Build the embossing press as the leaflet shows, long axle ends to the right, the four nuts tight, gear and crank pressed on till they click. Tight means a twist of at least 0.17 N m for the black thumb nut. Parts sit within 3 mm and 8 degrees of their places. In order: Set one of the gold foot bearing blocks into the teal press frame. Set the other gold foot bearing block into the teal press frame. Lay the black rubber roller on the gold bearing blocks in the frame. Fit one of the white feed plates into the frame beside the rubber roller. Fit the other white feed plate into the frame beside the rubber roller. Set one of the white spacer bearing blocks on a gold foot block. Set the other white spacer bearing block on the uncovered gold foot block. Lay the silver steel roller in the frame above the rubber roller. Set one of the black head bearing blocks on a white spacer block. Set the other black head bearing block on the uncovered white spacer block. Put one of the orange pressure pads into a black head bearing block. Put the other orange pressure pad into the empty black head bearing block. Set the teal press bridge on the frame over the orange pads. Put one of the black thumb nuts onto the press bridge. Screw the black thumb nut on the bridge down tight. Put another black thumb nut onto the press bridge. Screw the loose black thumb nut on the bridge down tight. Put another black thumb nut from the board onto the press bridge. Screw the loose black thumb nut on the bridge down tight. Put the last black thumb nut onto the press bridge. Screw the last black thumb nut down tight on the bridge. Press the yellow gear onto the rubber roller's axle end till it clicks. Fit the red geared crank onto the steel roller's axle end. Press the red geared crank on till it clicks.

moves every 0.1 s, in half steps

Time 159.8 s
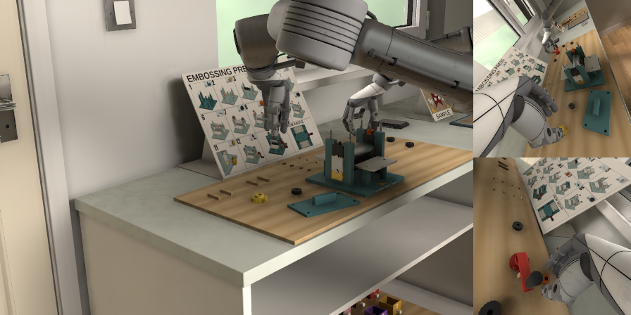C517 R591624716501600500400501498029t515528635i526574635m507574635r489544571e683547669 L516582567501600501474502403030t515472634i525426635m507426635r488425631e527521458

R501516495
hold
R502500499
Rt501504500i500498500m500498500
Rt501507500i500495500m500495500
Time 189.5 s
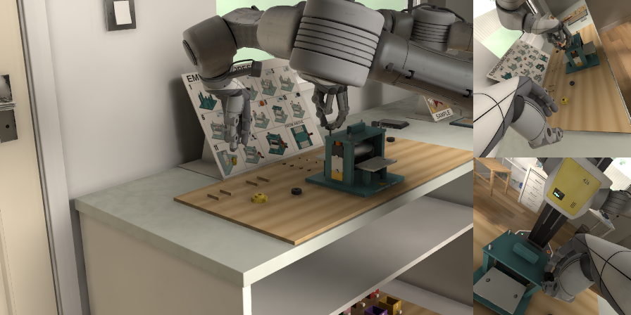C517 R551590607502600504571502429016t516534634i526567635m506566635r489546560e615539627 L495582546501600501474502403030t515472634i525426635m507426635r488426631e531524448

Rt496511497
Rt496510497
Rt496510497i499494498
Rt496510497
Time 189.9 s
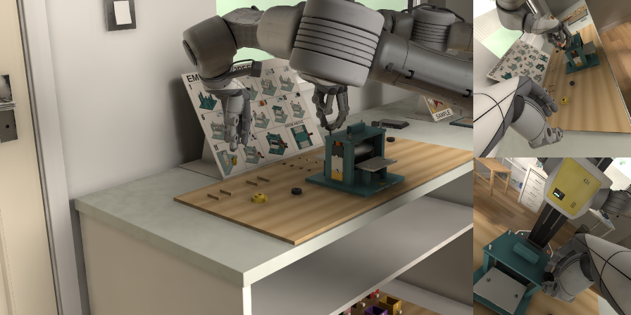C517 R551590607502600504571502429016t516534634i526567635m506566635r489546560e615539628 L495582546501600501474502403030t515472634i525426635m507426635r488426631e531524448

R506496499t496510497
R506494499t496510497
R504498500t496510497
R504502500t496510497
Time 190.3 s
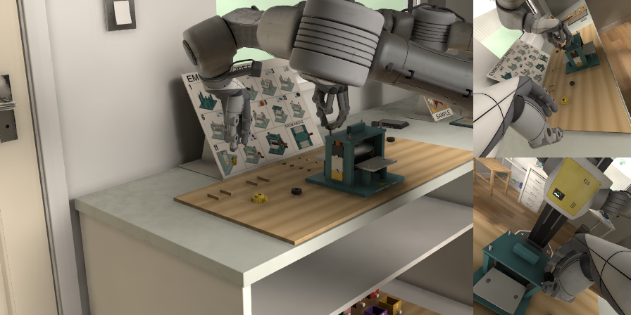C517 R551590607502600504571502429016t516534634i526566635m506566635r489546560e615539628 L495582546501600501474502403030t515472634i525426635m507426635r488426631e531524448

R504506500t496511497
R504508500t496512497i498494498
Rt496514496i498493498m500496499
Rt497516495i498492498m500495498
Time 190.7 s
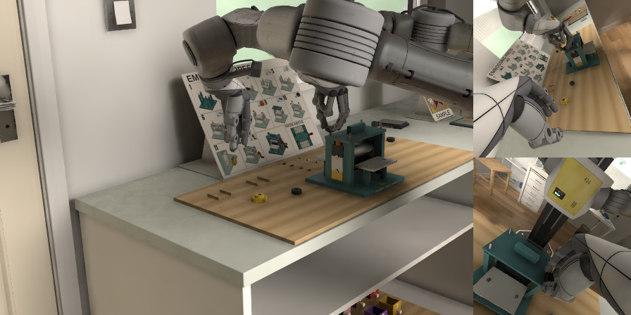C517 R552591607502600504571502429016t516534634i526566635m506565635r489546560e615540628 L495582546501600501474502403030t515472634i525426635m507426635r488426631e531524448

Rt497516495
Rt496515495
Rt496513496m500497499
Rt496513496i499493498
